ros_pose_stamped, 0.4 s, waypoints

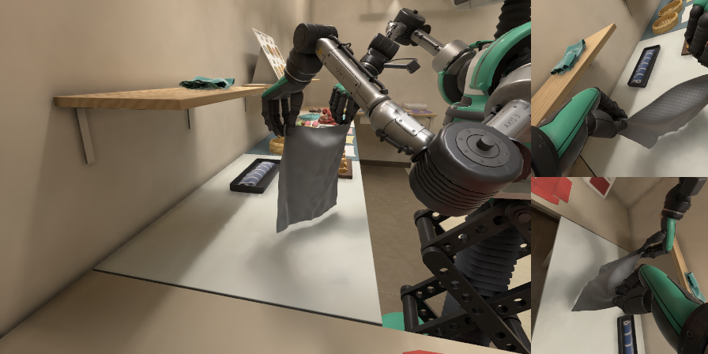R 372 34 282, 21 -11 -97, 43 91 -1, 0, tips 15 41 125, 20 51 126, 5 49 126, -12 47 122, -28 49 109. L 492 196 283, 2 -10 -100, -80 59 -8, 0, tips 15 -40 125, 23 -50 126, 4 -48 126, -13 -47 122, -28 -49 109. Base. Camera 288 868 406, 34 -88 -33, -93 -36 0
right_pose: {position: {x: 0.3720, y: 0.0335, z: 0.2817}, orientation: {x: 0.215, y: 0.969, z: -0.033, w: 0.117}}
right_gripper: {position: 0.0000}
right_thumb: {thumb_x: 0.0149, thumb_y: 0.0414, thumb_z: 0.1245}
right_index: {index_x: 0.0204, index_y: 0.0507, index_z: 0.1257}
right_middle: {middle_x: 0.0048, middle_y: 0.0488, middle_z: 0.1263}
right_ring: {ring_x: -0.0123, ring_y: 0.0474, ring_z: 0.1218}
right_little: {little_x: -0.0279, little_y: 0.0490, little_z: 0.1089}
left_pose: {position: {x: 0.4922, y: 0.1963, z: 0.2834}, orientation: {x: 0.448, y: -0.893, z: 0.048, w: 0.012}}
left_gripper: {position: 0.0000}
left_thumb: {thumb_x: 0.0154, thumb_y: -0.0399, thumb_z: 0.1248}
left_index: {index_x: 0.0225, index_y: -0.0502, index_z: 0.1256}
left_middle: {middle_x: 0.0044, middle_y: -0.0476, middle_z: 0.1256}
left_ring: {ring_x: -0.0127, ring_y: -0.0472, ring_z: 0.1216}
left_little: {little_x: -0.0280, little_y: -0.0491, little_z: 0.1094}
base: {forward: 0.0000, left: 0.0000, turn_left: 0.000}

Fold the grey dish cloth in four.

right_pose: {position: {x: 0.3690, y: 0.0351, z: 0.2818}, orientation: {x: 0.242, y: 0.964, z: -0.036, w: 0.106}}
right_gripper: {position: 0.0006}
right_thumb: {thumb_x: 0.0172, thumb_y: 0.0619, thumb_z: 0.1156}
right_index: {index_x: 0.0194, index_y: 0.0366, index_z: 0.1197}
right_middle: {middle_x: 0.0047, middle_y: 0.0419, middle_z: 0.1220}
right_ring: {ring_x: -0.0123, ring_y: 0.0473, ring_z: 0.1218}
left_pose: {position: {x: 0.4896, y: 0.1981, z: 0.2842}, orientation: {x: 0.449, y: -0.892, z: 0.046, w: 0.013}}
left_gripper: {position: 0.0001}
left_thumb: {thumb_x: 0.0175, thumb_y: -0.0621, thumb_z: 0.1157}
left_index: {index_x: 0.0197, index_y: -0.0366, index_z: 0.1197}
left_middle: {middle_x: 0.0042, middle_y: -0.0416, middle_z: 0.1218}
left_ring: {ring_x: -0.0127, ring_y: -0.0471, ring_z: 0.1216}
left_little: {little_x: -0.0279, little_y: -0.0496, little_z: 0.1093}
base: {forward: -0.0002, left: -0.0001, turn_left: 0.000}
